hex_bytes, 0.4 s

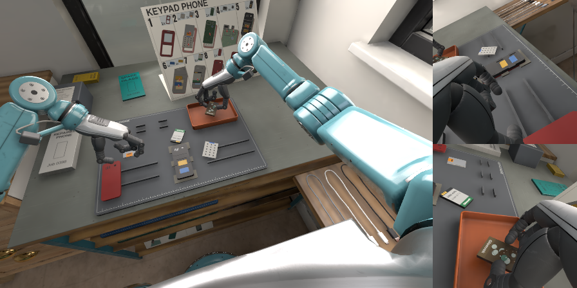R -15 442 464, -8 94 -33, -97 0 24, 17, tips 17 24 107, 17 68 108, 6 45 63. L -246 424 248, 10 94 -32, -96 1 -29, 32, tips 16 -15 109, 16 -80 109, 6 -44 74. Base. Camera 479, 0 81 58, 100 0 0

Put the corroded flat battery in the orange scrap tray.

7B1839930800800800F9D800800800800800800800800800800800800800800800A97800800800800800800800800800800800800
